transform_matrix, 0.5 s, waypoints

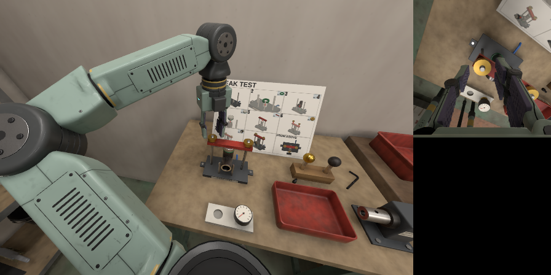R 606 71 188, -1 0 -100, 52 -86 0, 43. Base. Head 11 41. Camera 239 17 486, 74 15 -66, 20 -98 0
matrix: 0.856 0.517 -0.006 0.606 0.517 -0.856 -0.003 0.071 -0.006 0.000 -1.000 0.188; gripper: 0.043
base: 0.000 0.000 0.000
head: 0.200 0.721

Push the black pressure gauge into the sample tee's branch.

matrix: 0.837 0.547 -0.006 0.606 0.547 -0.837 -0.003 0.071 -0.006 0.000 -1.000 0.184
